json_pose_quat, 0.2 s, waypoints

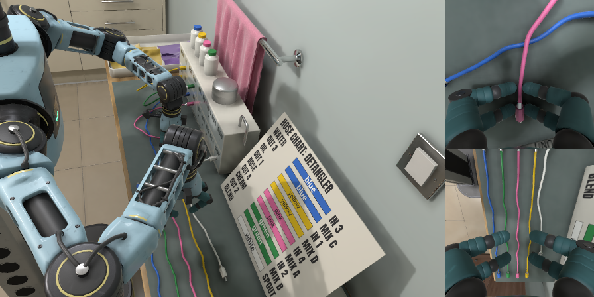R 362 -262 907, 0 0 -100, 100 0 0, 24, tips 19 -20 109, 19 20 109, -19 20 109, -19 -20 109. L 424 94 785, -1 1 -100, 40 92 0, 7, tips 19 11 109, 19 -12 109, -19 -13 109, -19 14 109. Base. Camera 224 -723 1590, 31 65 -69, 93 -34 10
{"right": {"position": [0.362, -0.262, 0.907], "rotation": [0.001, 0.707, 0.707, 0.000], "gripper": 0.024, "thumb": [0.019, -0.020, 0.109], "index": [0.019, 0.020, 0.109], "middle": [-0.019, 0.020, 0.109], "ring": [-0.019, -0.020, 0.109]}, "left": {"position": [0.424, 0.094, 0.785], "rotation": [0.006, -0.205, -0.979, -0.002], "gripper": 0.007, "thumb": [0.019, 0.011, 0.109], "index": [0.019, -0.012, 0.109], "middle": [-0.019, -0.013, 0.109], "ring": [-0.019, 0.014, 0.109]}, "base": [0.000, 0.000, 0.000]}

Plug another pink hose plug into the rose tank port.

{"right": {"position": [0.363, -0.262, 0.907], "index": [0.019, 0.021, 0.109], "middle": [-0.019, 0.021, 0.109], "ring": [-0.019, -0.021, 0.109]}, "left": {"position": [0.424, 0.094, 0.784], "rotation": [0.007, -0.205, -0.979, -0.002], "gripper": 0.000, "thumb": [0.019, 0.006, 0.109], "index": [0.019, -0.007, 0.109], "middle": [-0.019, -0.014, 0.109], "ring": [-0.019, 0.015, 0.109]}}
